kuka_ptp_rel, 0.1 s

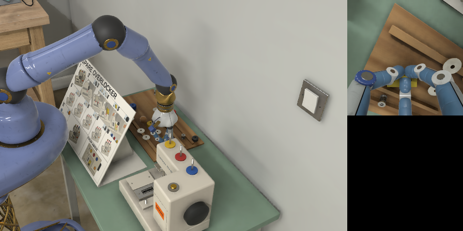R joints 38 56 21 95 -31 35 -77, 513 -191 35, 0 0 -100, 22 98 0, 4, tips 0 -10 145, 8 3 144, -10 6 146. Torso joints 572. Base. Camera -289 -1026 1037, 57 56 -61, 72 -69 4

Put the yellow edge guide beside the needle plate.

PTP_REL {A1 0.21, A2 -0.77, A3 0.33, A4 0.25, A5 0.28, A6 0.56, A7 -0.18}
GRIP(0.0)
